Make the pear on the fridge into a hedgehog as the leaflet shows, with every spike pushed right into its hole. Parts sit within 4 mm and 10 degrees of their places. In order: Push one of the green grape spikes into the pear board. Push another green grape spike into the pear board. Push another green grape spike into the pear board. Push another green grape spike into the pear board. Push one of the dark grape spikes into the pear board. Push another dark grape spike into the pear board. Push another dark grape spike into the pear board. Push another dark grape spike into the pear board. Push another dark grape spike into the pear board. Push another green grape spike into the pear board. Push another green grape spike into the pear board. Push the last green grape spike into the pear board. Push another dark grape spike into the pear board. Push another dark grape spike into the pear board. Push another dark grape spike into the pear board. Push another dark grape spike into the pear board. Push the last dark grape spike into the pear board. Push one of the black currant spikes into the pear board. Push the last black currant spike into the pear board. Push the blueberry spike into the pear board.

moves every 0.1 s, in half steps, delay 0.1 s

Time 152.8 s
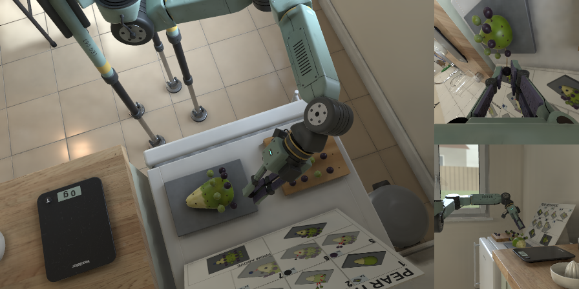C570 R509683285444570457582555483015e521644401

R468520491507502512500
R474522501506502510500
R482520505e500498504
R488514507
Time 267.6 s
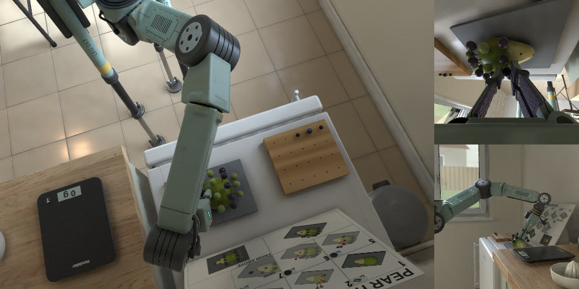C570 R480691285512586550402517496015e488624343

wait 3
R500502500500500500514
R500502500500500500504
R500500500
hold
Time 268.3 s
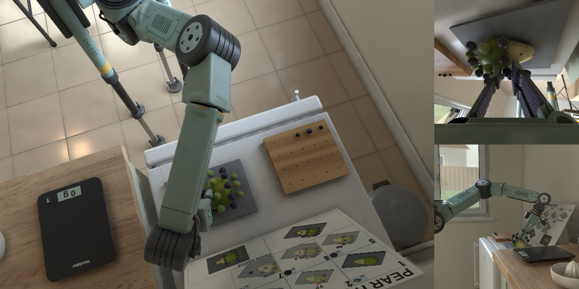C570 R480691285512586550401517496022e489624343

hold
R500496498
R498494496
R498490494
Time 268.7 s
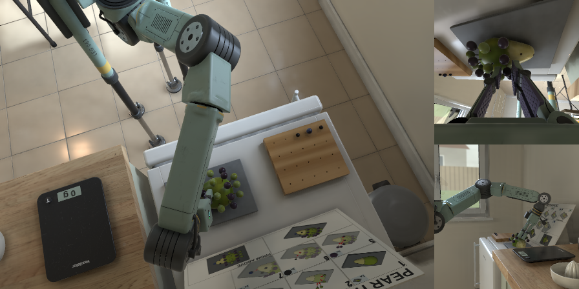C570 R480691285512586550401517496020e488624343

R498488492
R498484490
R498484490
R498486492
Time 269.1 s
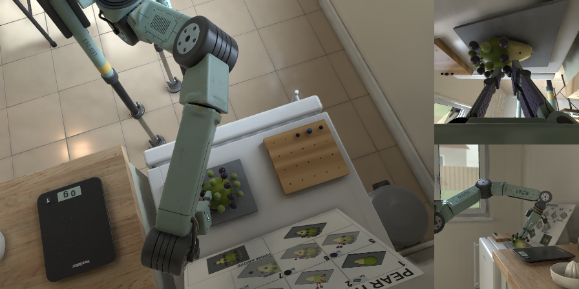C570 R479688284512586550401517496020e487624342

R498492496
hold
hold
hold
R500494498498500500497
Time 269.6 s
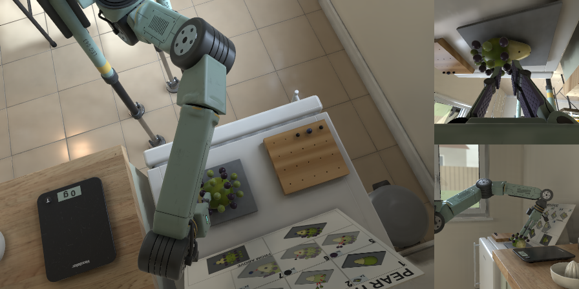C570 R479686283512586550401517496020e486623341

R504486498
R516478503494498500500
R529476511490496500500
R545478524488496501500
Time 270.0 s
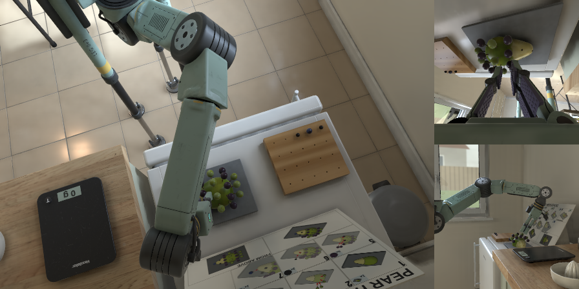C570 R481682283512588547402517494017e487622342

R557484531486496501500e543484560
R566488539486494501500e553494567
R570494543488494501500e557506569
R574498546488494501500e563526569
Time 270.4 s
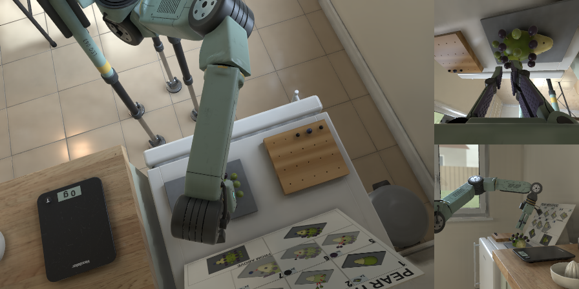C570 R494679290510592538402515489017e495618355

R574502544488496501500e559532569
R574504546490496502500
R572504545490496502500
R572506547490496502500
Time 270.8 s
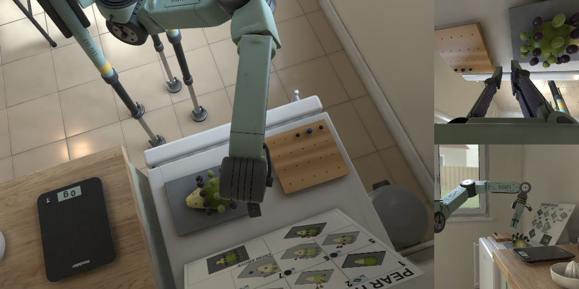C570 R510679300508595530402513484017e507623370

R572510549490494502500
R572510549490494502500e533530568
R570508549490496502500
R570510549490496502500
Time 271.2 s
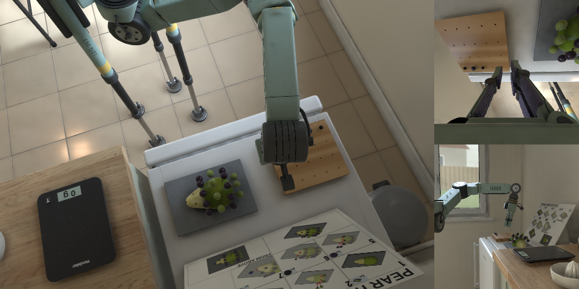C570 R526681311505597522403510480017e513625385

R570512549490496502500
R570516549490496502500
R570520547488496501500
R568520547488494501500
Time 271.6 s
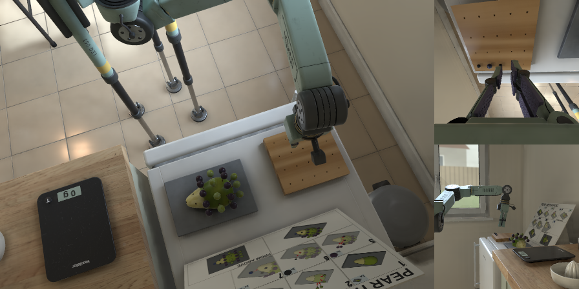C570 R541684321503599515403507476017e516629398

R568522547488494501500
R562526543488494501500
R554530537488496501500
R541528524490496502500
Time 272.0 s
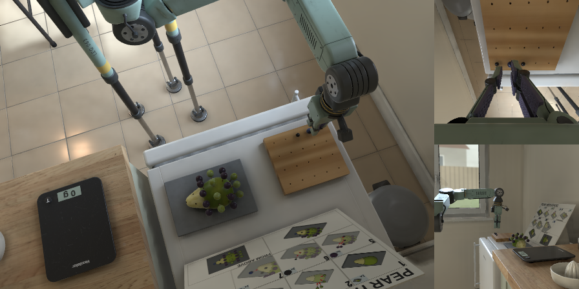C570 R555690331501600505404503471017e518635410

R529530517492496502500
R514532507494498500500
R502532502
R498524498500500500500
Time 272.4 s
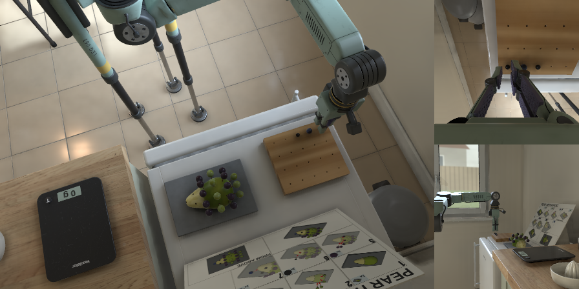C570 R560696334500600500405500469017e519640415

R500518500
R500510500
hold
hold
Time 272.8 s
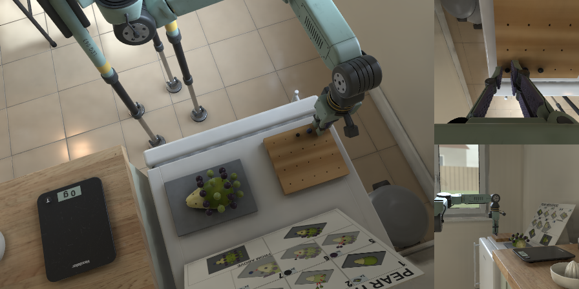C570 R560700334500600500405500469017e519642415

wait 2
R500502500
R500504500
R500506500
R498506502
hold
